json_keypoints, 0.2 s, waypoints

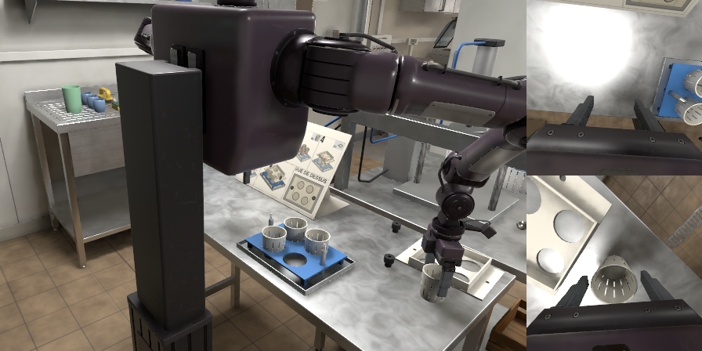R 437 -298 912, 0 0 -100, -71 -71 0, 90. L 291 292 1011, 0 0 -100, 1 -100 0, 70. Base. Camera -417 -620 1501, 61 69 -39, 76 -65 4
{"right": {"points": [437.4, -298.0, 1032.1, 476.0, -259.2, 912.0, 398.3, -337.0, 912.2]}, "left": {"points": [290.9, 292.1, 1131.3, 291.8, 247.3, 1011.3, 290.5, 337.0, 1011.4]}, "base": [0.0, 0.0, 0.000]}

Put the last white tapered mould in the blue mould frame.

{"right": {"points": [438.5, -297.9, 1032.4, 462.9, -273.2, 912.3, 413.4, -322.8, 912.5]}, "left": {"points": [291.1, 292.1, 1131.3, 291.9, 247.3, 1011.3, 290.7, 337.1, 1011.3]}, "base": [0.0, 0.2, 0.000]}
